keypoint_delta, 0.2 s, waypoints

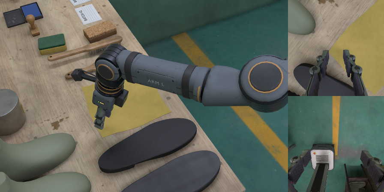R 630 679 1195, 0 100 0, 91 0 42, 106. L -153 731 599, -25 96 11, 38 0 93, 34. Camera 1694, -4 74 68, 100 6 0

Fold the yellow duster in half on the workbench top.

R501500500499499500499500499 L497503498499501499499500499
